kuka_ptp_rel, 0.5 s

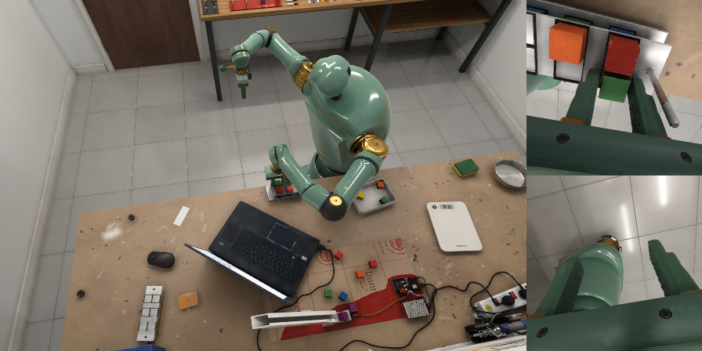R joints 137 88 -96 128 -126 136 8, 398 -392 912, 0 0 -100, -29 -96 0, 68. L joints 117 32 -95 119 128 -104 11, 465 101 824, 0 1 -100, 95 -31 0, 31. Torso joints 141. Base. Camera 846 709 2036, -24 -47 -85, -89 45 0

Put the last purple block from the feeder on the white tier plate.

R: PTP_REL {A1 -0.04, A2 -0.03, A3 -0.04, A4 -0.04, A5 0.02, A6 -0.08, A7 0.03}
L: PTP_REL {A1 6.37, A2 -0.16, A3 1.41, A4 -1.36, A5 8.37, A6 -2.65, A7 -0.10}
